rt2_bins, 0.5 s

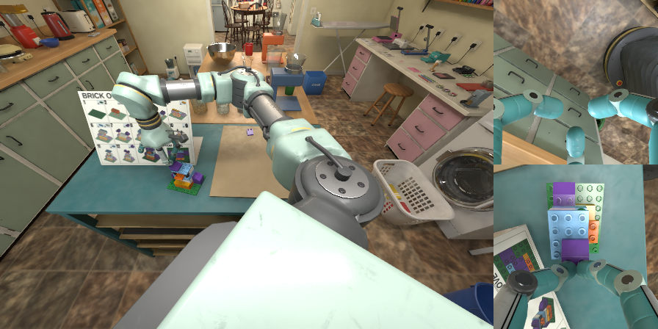R 514 -214 998, 0 0 -100, 15 99 0, 69, tips 0 -8 147, 8 5 147, -95 55 129. L 361 426 1093, -1 0 -100, 21 -98 0, 27, tips 0 22 133, 18 -11 133, -18 -10 133. Base. Head -54 50. Camera 71 -61 1431, 38 -52 -77, -81 -59 0

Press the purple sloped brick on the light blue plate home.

0 129 127 121 128 128 126 133 128 128 128 128 128 128 128 128 128 128 128 128 128 128 128 207 128 128 128 128 128 128 128 128 128 128 128 128 128 128
